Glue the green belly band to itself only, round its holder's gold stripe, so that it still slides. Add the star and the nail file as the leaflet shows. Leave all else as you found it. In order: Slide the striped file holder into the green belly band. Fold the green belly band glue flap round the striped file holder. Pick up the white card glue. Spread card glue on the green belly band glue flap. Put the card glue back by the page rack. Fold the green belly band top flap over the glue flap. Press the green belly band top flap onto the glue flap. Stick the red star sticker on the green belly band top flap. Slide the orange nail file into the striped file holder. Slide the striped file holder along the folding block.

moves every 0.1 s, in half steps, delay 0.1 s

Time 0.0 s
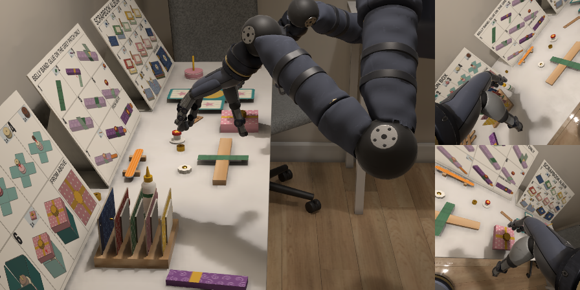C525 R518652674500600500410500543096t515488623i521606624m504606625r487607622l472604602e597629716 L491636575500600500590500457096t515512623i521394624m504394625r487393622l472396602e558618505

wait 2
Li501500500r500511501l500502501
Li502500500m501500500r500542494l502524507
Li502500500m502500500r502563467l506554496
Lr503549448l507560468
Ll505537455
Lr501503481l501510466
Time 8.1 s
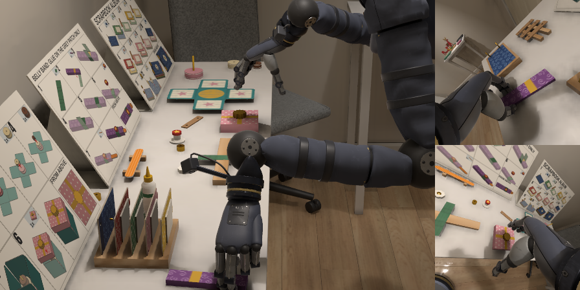C525 R518652674500600500410500543096t515488623i521606624m504606625r487607622l472604602e597629716 L496680512500600500520500598027t515476624i523433625m506434625r490460562l479461556e582639538

Lt501486497r500500497l500500498
hold
Lr500499497l500499498
hold
hold
L500492500r499499499l500499499
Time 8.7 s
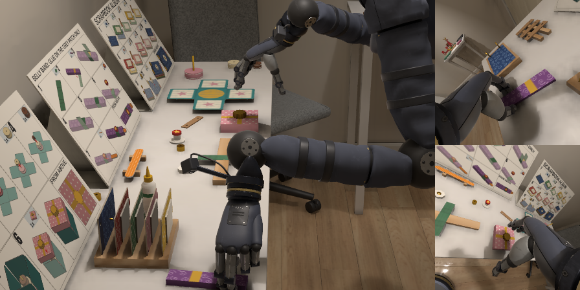C525 R518652674500600500410500543096t515488623i521606624m504606625r487607622l472604602e597629716 L496680512500600500520500598027t515476624i524433625m507434625r491459557l479460552e582639538

L498482501
L498468501
L499460503r500499499l500499499
L501460513500510500500
L500464528499520498500
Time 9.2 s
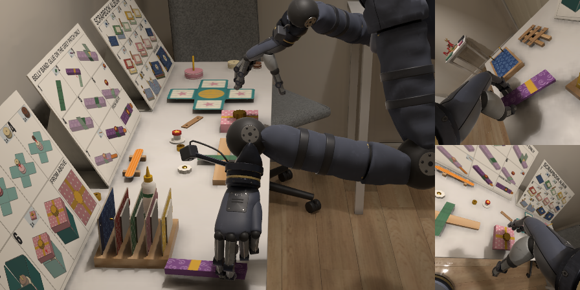C525 R518652674500600500410500543096t515488623i521606624m504606625r487607622l472604602e597629716 L496672513499600500523500597027t515476624i524433625m507434625r490458556l478458551e582639536

L500470554499524498500e509494490
L498478578500526500500e507496497
L496484588500528500500
L496490588502528499500
L496496583502528499500
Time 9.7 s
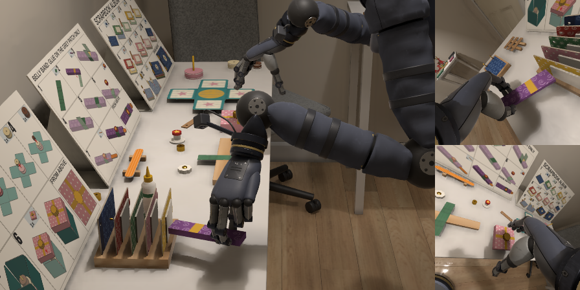C525 R518652674500600500410500543096t515488623i521606624m504606625r487607622l472604602e597629716 L495666533500600500546500589027t515476624i524433625m507434625r490458556l478458551e583639536

L498498576500528500500
L498500572500530500500e502500499
L498502572502530499500e499500496
L496502572503530501500e493502498
L496500572503530501500e490502502
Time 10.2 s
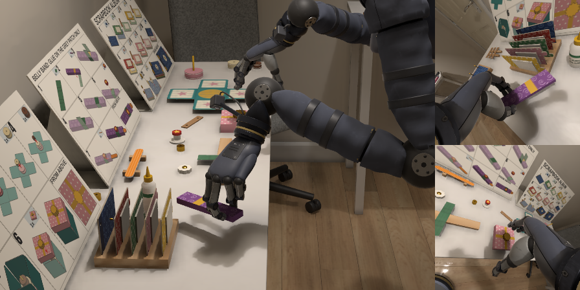C525 R518652674500600500410500543096t515488623i521606624m504606625r487607622l472604602e597629716 L494666553500600500568500573027t515476624i524433625m507434625r490458556l478458551e582639537

L498498572500530500500
L500498571500530500500
L498498572502530499500
L499498574502530499500
L496500572500530500500
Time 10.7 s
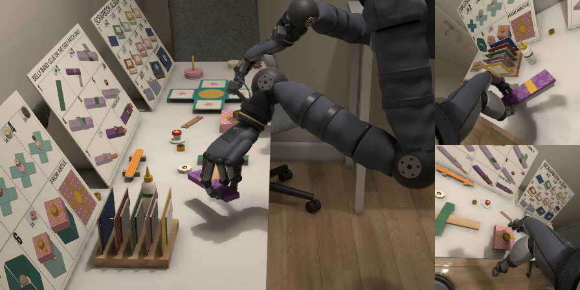C525 R518652674500600500410500543096t515488623i521606624m504606625r487607622l472604602e597629716 L494666572500600500586500551027t515476624i524433625m507434625r490458556l478458551e578641540

L496504572500530500500e475506508
L496502572502530499500e473506508
L497502570502530499500e475506512
L495502571502530499500e474506515
L496504572501530502500e472506517
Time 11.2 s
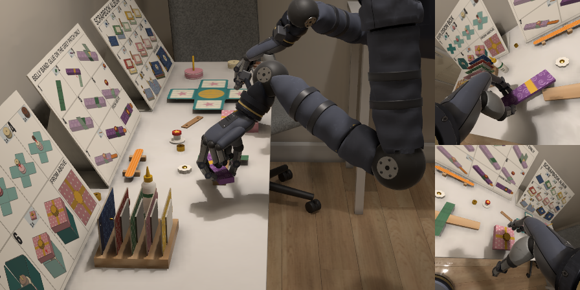C525 R518652674500600500410500543096t515488623i521606624m504606625r487607622l472604602e597629716 L493667592500600500597500525027t515476624i524433625m507434625r490458556l478458551e571643543

L498506572501530502500e473506519
L500506571502528499500e474506521
L498508572502526499500
L495512571502522499500
L496514562502518499500
